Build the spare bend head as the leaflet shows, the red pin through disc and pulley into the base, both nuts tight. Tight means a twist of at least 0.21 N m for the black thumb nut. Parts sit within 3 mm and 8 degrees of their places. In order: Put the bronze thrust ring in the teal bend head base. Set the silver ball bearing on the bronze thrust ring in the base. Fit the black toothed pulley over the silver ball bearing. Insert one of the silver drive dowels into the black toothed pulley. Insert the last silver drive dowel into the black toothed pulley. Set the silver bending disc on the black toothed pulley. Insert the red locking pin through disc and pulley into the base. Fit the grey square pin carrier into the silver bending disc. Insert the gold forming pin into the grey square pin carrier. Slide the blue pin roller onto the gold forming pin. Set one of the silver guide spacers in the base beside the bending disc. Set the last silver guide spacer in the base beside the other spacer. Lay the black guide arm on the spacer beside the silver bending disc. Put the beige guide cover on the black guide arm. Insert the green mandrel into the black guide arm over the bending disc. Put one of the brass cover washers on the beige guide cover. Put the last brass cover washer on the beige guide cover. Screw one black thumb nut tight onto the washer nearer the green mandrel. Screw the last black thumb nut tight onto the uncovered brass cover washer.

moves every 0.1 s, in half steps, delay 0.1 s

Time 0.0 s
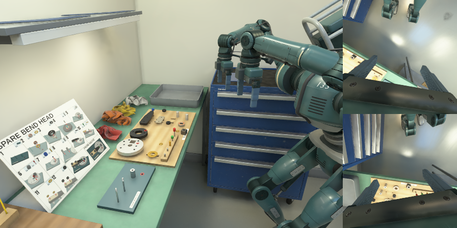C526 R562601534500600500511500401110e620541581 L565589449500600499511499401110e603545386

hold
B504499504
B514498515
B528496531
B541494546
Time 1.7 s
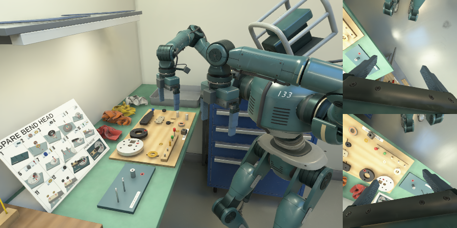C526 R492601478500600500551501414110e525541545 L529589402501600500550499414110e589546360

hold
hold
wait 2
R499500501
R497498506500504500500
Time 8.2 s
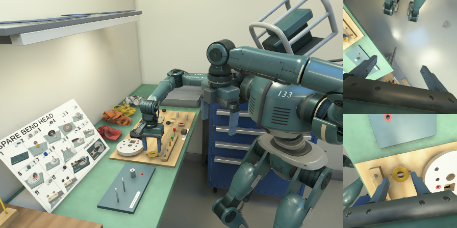C526 R470657476500600500404500527055e503592543 L529589402501600500550499414110e590545360

R497510500500502500500
R499510501
R499512501
R499512501501502501500
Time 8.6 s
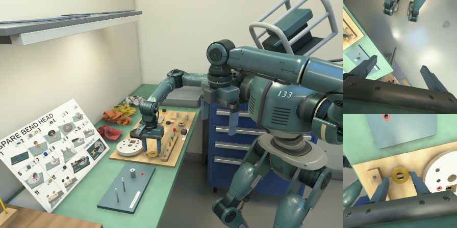C526 R469659476500600500404500528055e503593543 L529589402501600500550499414110e590545360

R500512500
R500510500
R500510500e500498500
R500508500e500498500
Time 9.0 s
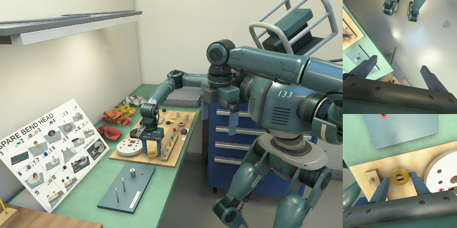C526 R469661477499600501404499529055e503594542 L529589402501600500550499414110e590545360

R500506500e500498500
R500506500
R500506500
hold
R500500500
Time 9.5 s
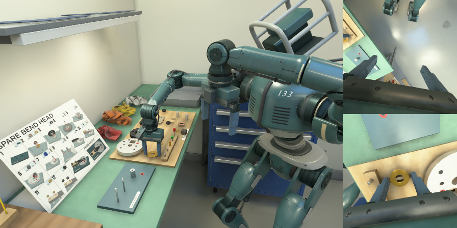C526 R469662477499600501404499529055e503593542 L529589402501600500550499414110e590545360

hold
hold
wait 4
R501500501500500500460
R501500501500500500460
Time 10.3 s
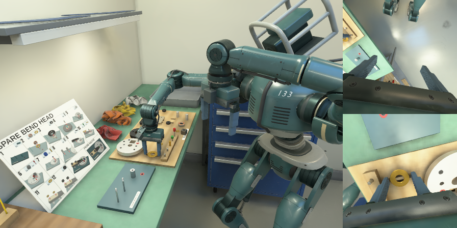C526 R469662477499600501404499529055e503593542 L529589402501600500550499414110e590545360

R500500500500500500460
R500500500500500500460
R500500500500500500490
R500500500500500500490
R500500500500500500490
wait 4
R496480490500492500500
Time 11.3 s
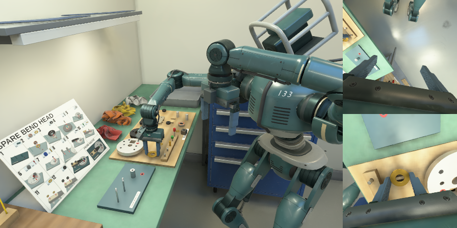C526 R469662477499600501404499529047e503593542 L529589402501600500550499414110e590545360

R489460477500482500500
R477456455500464500500
R466468438500448500500
R464476430500440500500
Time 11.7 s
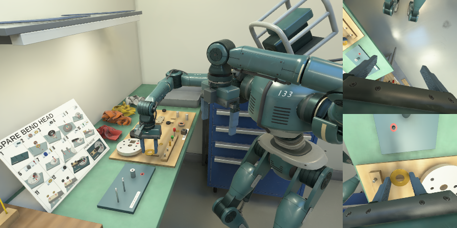C526 R466655470500600501401500511047e501592538 L529589402501600500550499414110e590545360

R462476425499438501500
R462476425499436501500
R462476425500436503500
R464476427500438503500
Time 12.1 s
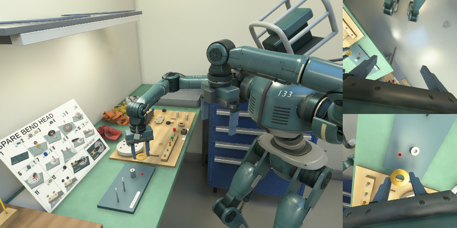C526 R458650455500600500406500466047e496591522 L529589402501600500550499414110e590545360

R465480428500440500500
R473500445500454500500
R483520464500470503500
R492522486500486503500
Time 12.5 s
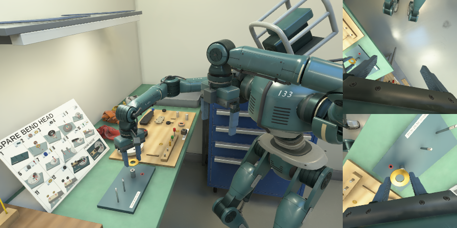C526 R452648442500600500425500434047e495590505 L529589402501600500550499414110e590545360

hold
hold
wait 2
R500502500
R500508500
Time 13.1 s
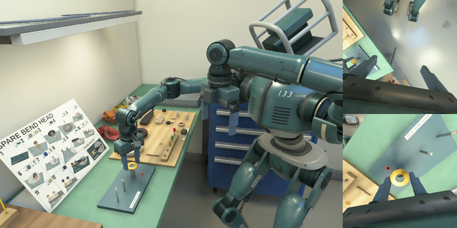C526 R451650441499600500427499431047e495591502 L529589402501600500550499414110e590545360

R500512500
R500512500499500499500
R500512500
R500512500
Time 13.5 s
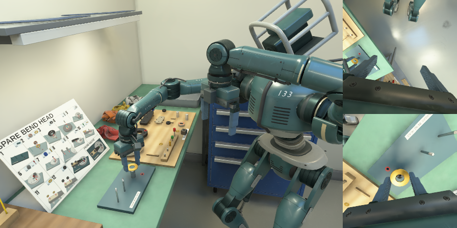C526 R451652441499600500427499431047e495592502 L529589402501600500550499414110e590545360

R500510500
R500510500
R500508500
R500508500
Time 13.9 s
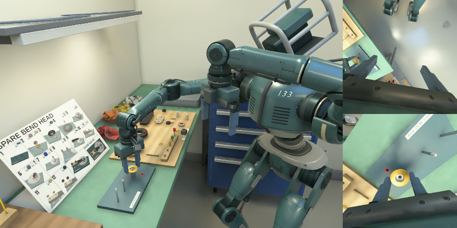C526 R451655441500600500427499431047e495594502 L529589402501600500550499414110e590545360

R500506500
R500508500
R500510500
R501512499
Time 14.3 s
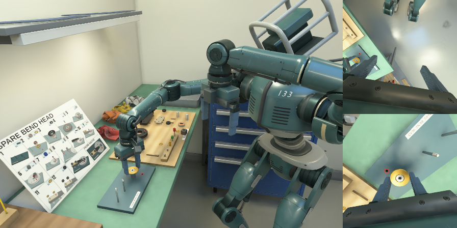C526 R451656441500600500427499431047e495594502 L529589402501600500550499414110e590545360

R501510499
R500510500
R500512500
R500512500
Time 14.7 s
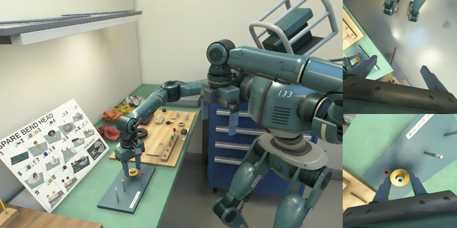C526 R451659441500600500427499431047e495595502 L529589402501600500550499414110e590545360

R500512500
R500512500
R500512500
R500512500
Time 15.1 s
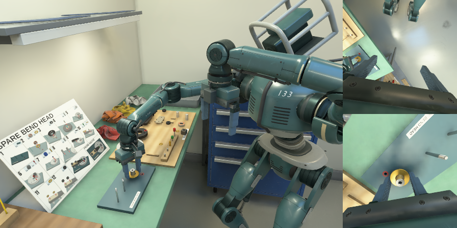C526 R451661441500600500427499431047e495597502 L529589402501600500550499414110e590545360

R500512500
R500510500
R500508500
R500506500
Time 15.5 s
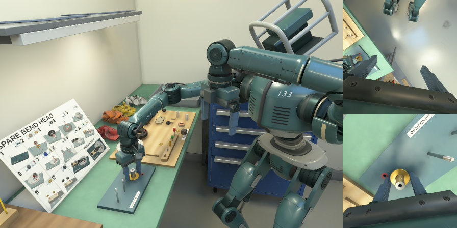C526 R451664441500600500427499431047e495598501 L529589402501600500550499414110e590545360

R500506500
hold
R500500500
hold
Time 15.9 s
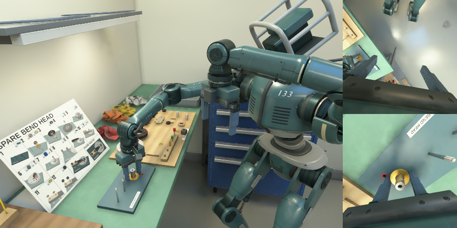C526 R451664441500600500427500431047e495598501 L529589402501600500550499414110e590545360

hold
hold
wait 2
R500500500500500500510
R500500500500500500509
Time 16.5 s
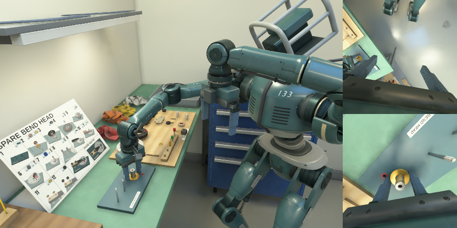C526 R451664441500600500427499431047e495598501 L529589402501600500550499414110e590545360

hold
hold
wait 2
R500468500
R501434501
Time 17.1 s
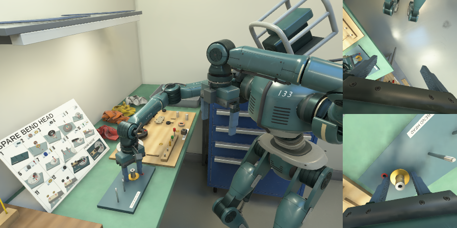C526 R451664441500600500427499431056e495598501 L529589402501600500550499414110e590545360

R501404504
R505400514
R519418540
R536448570
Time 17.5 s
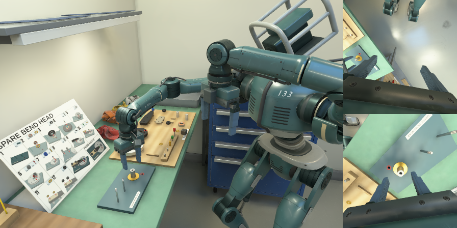C526 R452647442499600499427499431056e495590504 L529589402501600500550499414110e590545360

R547476590
R552492599
R552502602
R552504602
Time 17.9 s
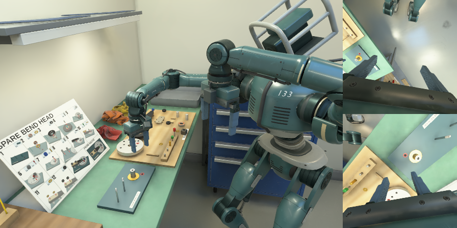C526 R461640459499600499427499431056e497587525 L529589402501600500550499414110e590545360

R554504601
R554504601
R554504601
R552504602
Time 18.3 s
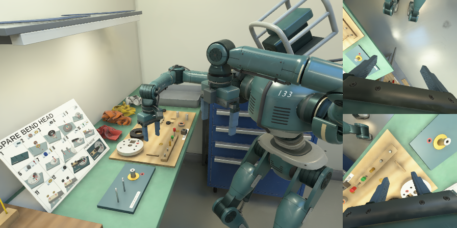C526 R472640480499600499427499431056e505588547 L529589402501600500550499414110e590545360

R551504600
R552504602
R552504599
R552502599501500499500
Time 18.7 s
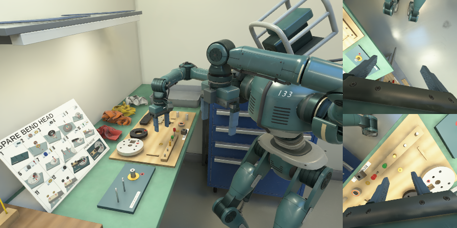C526 R483641501499600499427499431056e520589566 L529589402501600500550499414110e590545360

R551502600
R551502600e605510555 Le500500500
R551502600
R550502596
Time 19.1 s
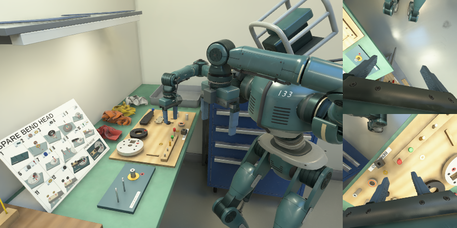C526 R494641522499600500427499431056e542590579 L529589402501600500550499414110e590545360

R551506598
R548514592e610510517
R535536569e578510506
R520556542e547502503
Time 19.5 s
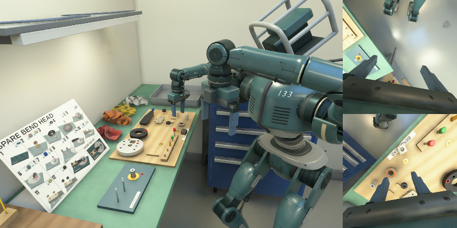C526 R505642541500600499427499431056e566592585 L529589402501600500550499414110e590545360

R508566520e520500501
R503560506
R500536500
R501514499
